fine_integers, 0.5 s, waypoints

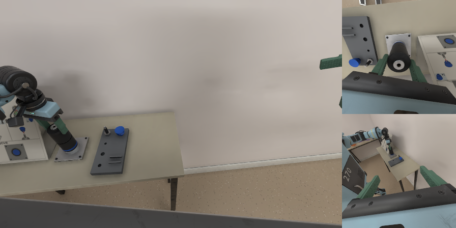R 365 -284 434, 24 88 -41, 97 -24 4, 110. L 431 452 144, 0 0 -100, 13 99 0, 57. Base. Head 4 46. Camera 95 6 601, 69 5 -72, 7 -100 0
36522,-28439,43385,-17234,-13751,-11486,11000,43139,45208,14388,-2051,-31344,51,5666,0,0,0,698,8022

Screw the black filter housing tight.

36474,-28448,43399,-17234,-13753,-11492,11000,43050,45179,14404,-2291,-31327,51,7166,-27,18,0,696,8020
